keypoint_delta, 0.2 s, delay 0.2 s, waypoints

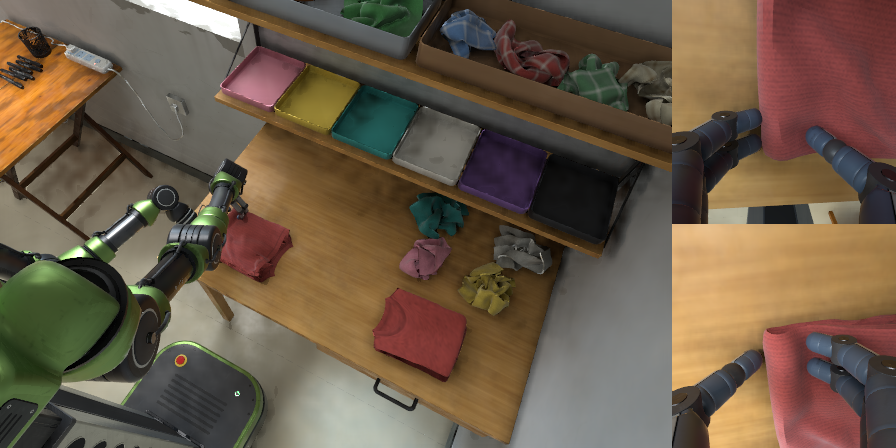R -328 1236 768, 11 99 -5, 88 -12 -46, 36, tips 0 -27 146, 12 26 146, -12 26 146. L -392 1237 631, 11 99 -6, 88 -12 -46, 35, tips 0 26 145, 12 -25 146, -12 -25 146. Base. Camera 2017, 1 86 50, 100 -1 0

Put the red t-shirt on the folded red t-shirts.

R500499500497501500505499496t500499500i500500500m500500500 L500499501504499498496500502t500501500i500500500m500501500 B500500500
